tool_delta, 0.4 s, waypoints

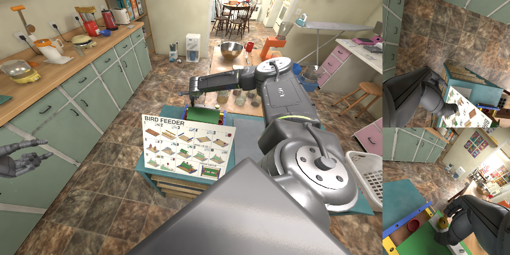R 9 513 595, 0 100 0, -3 0 100, 44, tips 13 11 104, 18 68 105, 3 68 105, -11 68 102, -24 69 92. L -424 331 178, 60 40 69, 32 -91 25, 25, tips 13 -13 105, 13 -66 106, 6 -37 62, -8 -34 56, -18 -33 50. Base. Head -35 52. Camera 686, 0 79 61, 100 0 0

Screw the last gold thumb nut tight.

R473494480500501477501t500499500i500500500m500499500r500500500l500500500 L500500500500500500501t500500500i500500500m500500500r500500499l500500500 B500500500 E501500
